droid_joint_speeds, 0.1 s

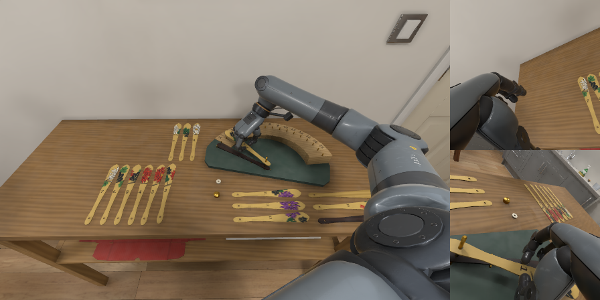R joints 39 64 -35 82 109 -82 -78, 561 -325 46, 0 0 -100, -6 100 0, 5, tips 17 30 107, 25 60 109, 6 44 66, -13 41 59. L joints 24 61 7 129 60 -103 37, 516 320 295, 0 0 -100, -100 0 0, 96, tips 17 13 122, 29 -106 123, 6 -107 125, -18 -107 121. Torso joints 632. Base. Head -25 46. Camera 123 -34 568, 63 -29 -72, -42 -91 0

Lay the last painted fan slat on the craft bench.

[0.02, 0.02, 0.02, 0.02, 0.02, -0.03, 0.03, 1.00, 0.000, 0.000, 0.000, 0.000, 0.000, 0.000, 0.000, 0.000, 0.000, 0.000, 0.000, 0.000, 0.00, 0.00, 0.00, 0.00, 0.00, 0.00, 0.00, 0.00, 0.000, 0.000, 0.000, 0.000, 0.000, 0.000, 0.000, 0.000, 0.000, 0.000, 0.000, 0.000, 0.000, 0.000, 0.000, 0.00, 0.00, 0.00]
